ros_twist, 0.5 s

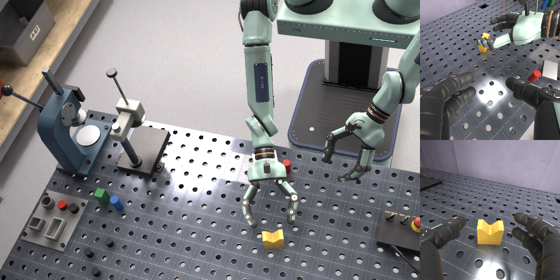R 956 -59 96, 87 32 -38, 35 -94 0, 85, tips 0 -55 177, 15 53 178, -15 53 178. L 774 90 159, 57 -44 -70, -62 -79 -1, 56, tips 0 40 177, 15 -38 178, -15 -38 178. Camera 1543 216 1492, -48 -32 -82, -32 93 -17

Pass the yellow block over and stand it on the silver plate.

right_twist: {linear: {x: 0.040, y: 0.011, z: -0.109}, angular: {x: 0.01, y: 0.00, z: 0.02}}
right_gripper: {position: 0.074}
right_thumb: {thumb_x: 0.000, thumb_y: 0.017, thumb_z: 0.000}
right_index: {index_x: 0.000, index_y: -0.013, index_z: 0.000}
right_middle: {middle_x: 0.000, middle_y: -0.013, middle_z: 0.000}
left_twist: {linear: {x: 0.000, y: 0.000, z: 0.000}, angular: {x: 0.00, y: 0.00, z: 0.00}}
left_gripper: {position: 0.056}
left_thumb: {thumb_x: 0.000, thumb_y: 0.000, thumb_z: 0.000}
left_index: {index_x: 0.000, index_y: 0.000, index_z: 0.000}
left_middle: {middle_x: 0.000, middle_y: 0.000, middle_z: 0.000}
